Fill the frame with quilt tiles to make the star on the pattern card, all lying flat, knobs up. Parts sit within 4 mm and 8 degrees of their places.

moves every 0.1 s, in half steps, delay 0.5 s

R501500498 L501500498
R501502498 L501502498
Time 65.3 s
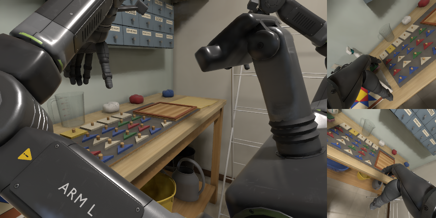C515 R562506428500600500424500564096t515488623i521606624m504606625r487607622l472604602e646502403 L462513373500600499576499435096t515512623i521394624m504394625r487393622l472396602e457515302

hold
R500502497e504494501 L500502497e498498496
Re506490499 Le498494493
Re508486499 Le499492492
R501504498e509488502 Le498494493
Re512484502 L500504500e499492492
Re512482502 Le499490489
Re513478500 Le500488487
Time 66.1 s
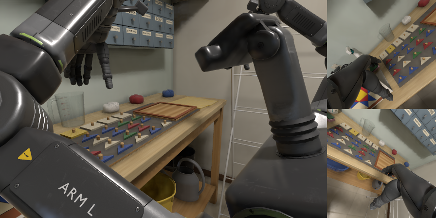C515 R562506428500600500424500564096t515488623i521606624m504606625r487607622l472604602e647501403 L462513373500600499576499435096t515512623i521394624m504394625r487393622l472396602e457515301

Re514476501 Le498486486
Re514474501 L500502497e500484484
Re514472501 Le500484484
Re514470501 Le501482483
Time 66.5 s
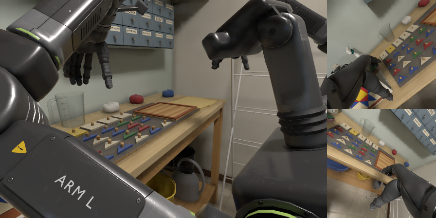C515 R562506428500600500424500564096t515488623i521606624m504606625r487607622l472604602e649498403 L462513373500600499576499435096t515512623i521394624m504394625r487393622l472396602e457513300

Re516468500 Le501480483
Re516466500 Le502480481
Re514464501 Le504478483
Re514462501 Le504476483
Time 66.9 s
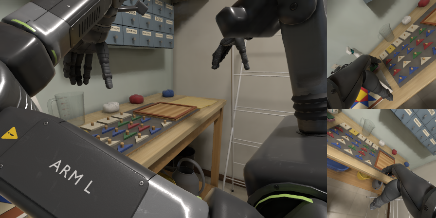C515 R562506428500600500424500564096t515488623i521606624m504606625r487607622l472604602e652492403 L462513373500600499576499435096t515512623i521394624m504394625r487393622l472396602e457510297

Re514462501 Le504476483
Re513462503 Le504476483
Re512460502 Le504476483
Re510460500 Le505476484
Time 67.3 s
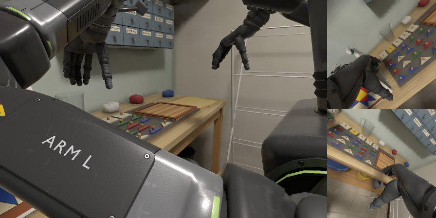C515 R562506428500600500424500564096t515488623i521606624m504606625r487607622l472604602e655485403 L462513373500600499576499435096t515512623i521394624m504394625r487393622l472396602e458505293

Re509462502 Le504476485
Re509462502 Le504476485
Re507462503 Le506476487
Re507460503 Le506474487
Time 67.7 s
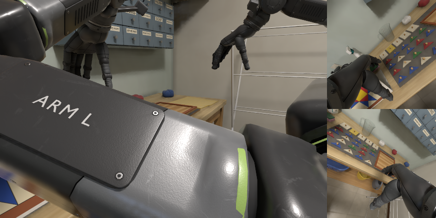C515 R562506428500600500424500564096t515488623i521606624m504606625r487607622l472604602e658477404 L462513373500600499576499434096t515512623i521394624m504394625r487393622l472396602e459500289

Re506458502 Le506472487
Re505460504 Le506474487
Re503462505 Le504476488
Re502462504 Le504476488
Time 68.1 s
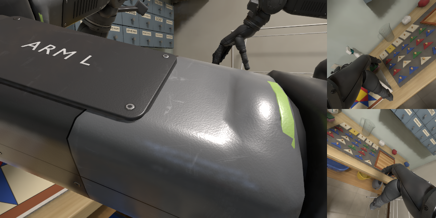C515 R562506428500600500424500564096t515488623i521606624m504606625r487607622l472604602e659469404 L462513373500600499576499435096t515512623i521394624m504394625r487393622l472396602e460495287

Re502462504 Le503476490
Re501462506 L501500498e505476491
Re501462506 Le505474491
Re499464507 Le503476493
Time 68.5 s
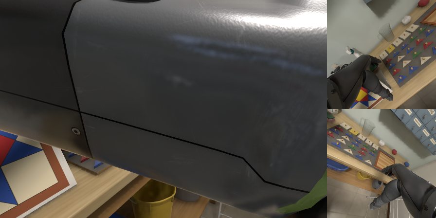C515 R562506428500600500423500564096t515488623i521606624m504606625r487607622l472604602e660461405 L462513373500600499576499434096t515512623i521394624m504394625r487393622l472396602e461490284

Re499464507 Le503476493
Re497464507 Le503476493
R501500498e497464507 L498500499e502476494
Re495466509 Le502478494
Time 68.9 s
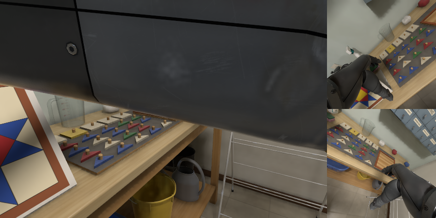C515 R562506428500600500424500564096t515488623i521606624m504606625r487607622l472604602e660453406 L462513373500600499576499435096t515512623i521394624m504394625r487393622l472396602e462485282

Re494466511 Le502476494
Re494470511 Le502478494
Re495476509 Le501482496
Re497482507 Le501486496
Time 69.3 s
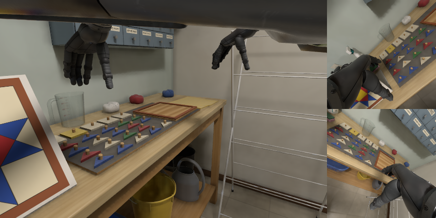C515 R562506428500600500424500564096t515488623i521606624m504606625r487607622l472604602e659446408 L462513373500600499576499435096t515512623i521394624m504394625r487393622l472396602e463480281

Re497484507 Le500486497
R500498497e497486507 Le500488497
Re498488506 Le501490498
L501500498
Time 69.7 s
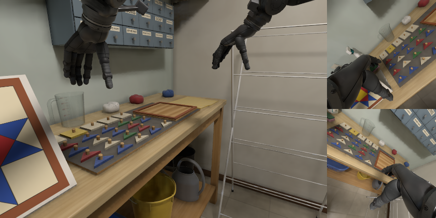C515 R563506428500600500424500564096t515488623i521606624m504606625r487607622l472604602e658439410 L462513373500600499576499435096t515512623i521394624m504394625r487393622l472396602e463475280

Re497492503 Le501492498
hold
hold
hold
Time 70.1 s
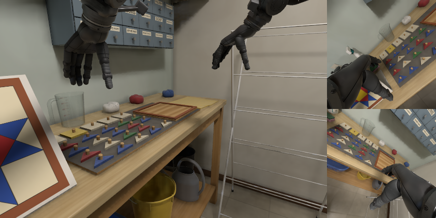C515 R563506428500600500424500564096t515488623i521606624m504606625r487607622l472604602e658436411 L462513373500600499576499435096t515512623i521394624m504394625r487393622l472396602e463473279

hold
L496500492500496500500
L493504484500488500500
L482512462500474500500
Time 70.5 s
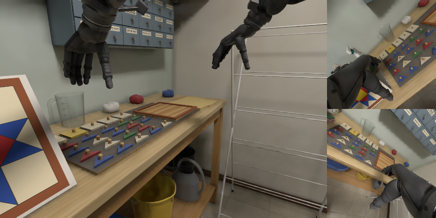C515 R563506428500600500424500564096t515488623i521606624m504606625r487607622l472604602e657435412 L462513373500600499576499435096t515512623i521394624m504394625r487393622l472396602e463472279

L472522439500456500500
L463530419500442500500
L459532411500434500500e497512462
L458532415500436500500e497508462
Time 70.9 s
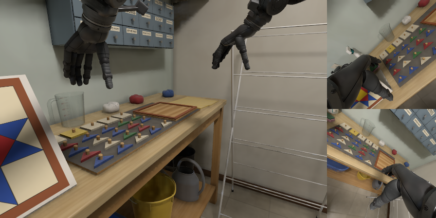C515 R563506428500600500424500564096t515488623i521606624m504606625r487607622l472604602e657435411 L462513372500600499577499436096t515512623i521394624m504394625r487393622l472396602e463472279

L464528427500446500500
L475522452497464500500
L487508474497480500500
hold
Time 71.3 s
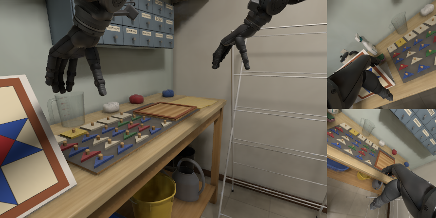C515 R563506428500600500424500564096t515488623i521606624m504606625r487607622l472604602e657435412 L456518359500600499593499464096t515512623i521394624m504394625r487393622l472396602e462475271

L500502497500498500500
hold
hold
hold
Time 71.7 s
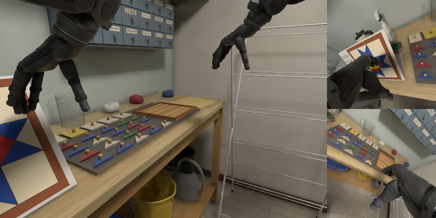C515 R563506428500600500424500564096t515488623i521606624m504606625r487607622l472604602e657435412 L449522347500600500600500497096t515512623i521394624m504394625r487393622l472396602e462476267

R500502500
R500506500499500502500
R502512501496502502500
R503518503495504503500e509528508
R505528504491504505500e512540510
R505536504489504507500e518554512
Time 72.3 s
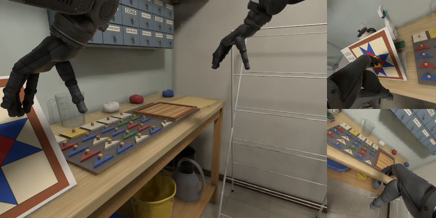C515 R563506428500600500424500564096t515488623i521606624m504606625r487607622l472604602e657435412 L449522346500600499600499499096t515512623i521394624m504394625r487393622l472396602e462476267

R506546502487506507500e518562512
R504556498482508509500e520572511
R504564495481508511500e519584508
R503572490478508511500e523596503
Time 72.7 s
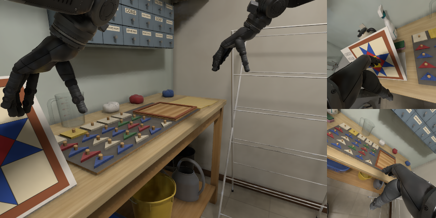C515 R563510428497600495425501566096t515488623i521606624m504606625r487607622l472604602e659440413 L449522346501600499600499499096t515512623i521394624m504394625r487393622l472396602e462476267

R501580483477508510500e519604502
R498588473476510511500e515614491
R498592465474510510500e514618483
R491596454473508512500e510620475
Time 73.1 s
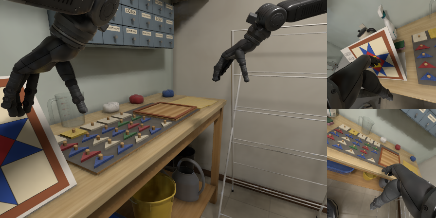C515 R564520428491598484428504569096t515488623i521606624m504606625r487607622l472604602e663455415 L449522346501600499600499499096t515512623i521394624m504394625r487393622l472396602e462476267

R488596442471508510500e503620467
R482596429471508510500e498620458
R477594420471508510500e493618448
R472586411471506510500e488612442
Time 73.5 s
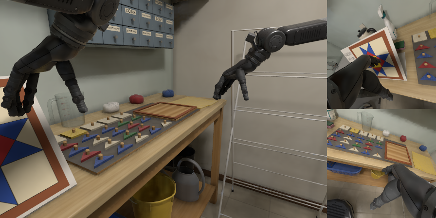C515 R563538423482593468432512572096t515488623i521606624m504606625r487607622l472604602e667478414 L449522346500600499600500499096t515512623i521394624m504394625r487393622l472396602e462476267

R466580401471506510500e484610433
R465568397471504510500e479598430
R460558393473504509500e476590424
R457548394474502510500e472580423
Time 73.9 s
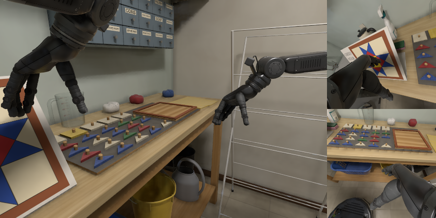C515 R559557408473583451435522572096t515488623i521606624m504606625r487607622l472604602e666502406 L449522346500600499600500499096t515512623i521394624m504394625r487393622l472396602e462476267

R456538395477502510500e470572422
R458528399478502508500e471560428
R458518405481502508500e470552432
R461512415484500507500e472542436
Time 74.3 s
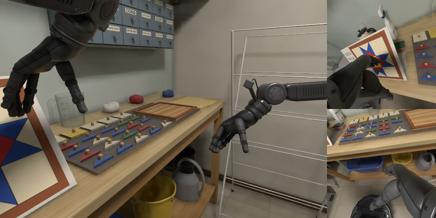C515 R552571387466569436435532569096t515488623i521606624m504606625r487607622l472604602e662523391 L449522346500600499600500499096t515512623i521394624m504394625r487393622l472396602e462476267

R465506426487500507500e474534443
R469500439488500506500e478524454
R476500450489500504500e482520462
R482498465492500504500
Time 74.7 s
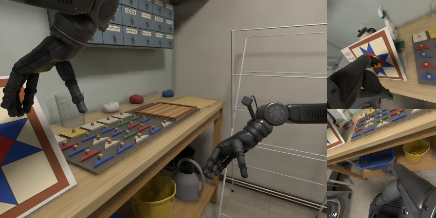C515 R543577366462555426434539564096t515488623i521606624m504606625r487607622l472604602e656536376 L449522346500600499600499499096t515512623i521394624m504394625r487393622l472396602e462476267

R490500477495500503500
hold
R500502497
hold
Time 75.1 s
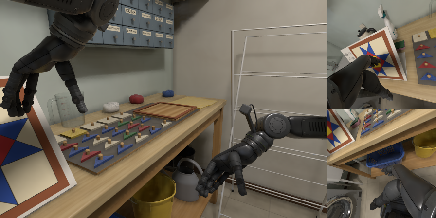C515 R536576352459547422432541560096t515488623i521606624m504606625r487607622l472604602e651542366 L449522346500600499600500499096t515512623i521394624m504394625r487393622l472396602e462476267

hold
hold
B501499499
B503495496
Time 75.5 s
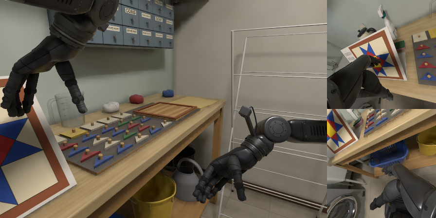C515 R535576349459544420431542559096t515488623i521606624m504606625r487607622l472604602e650543364 L449522346501600499600499499096t515512623i521394624m504394625r487393622l472396602e462476267

B508488492
B514480486
B519472481
B522465476
B526459472
B530454468
